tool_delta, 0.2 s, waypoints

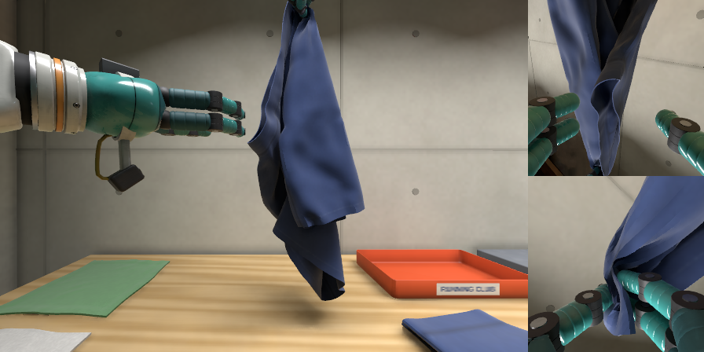R 79 -346 397, -19 25 95, -72 62 -31, 0, tips 0 -8 146, 12 8 148, -12 5 147. L -67 -71 288, 66 -3 75, -75 0 66, 62, tips 0 42 146, 12 -37 147, -12 -38 147. Base. Head 0 0. Camera 315, 0 0 100, 100 0 0

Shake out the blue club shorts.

R500500500500500500500t500532478i500473485m500473484 L496498528502506500489t500495500i500505499m500505499 B500500500 E500501
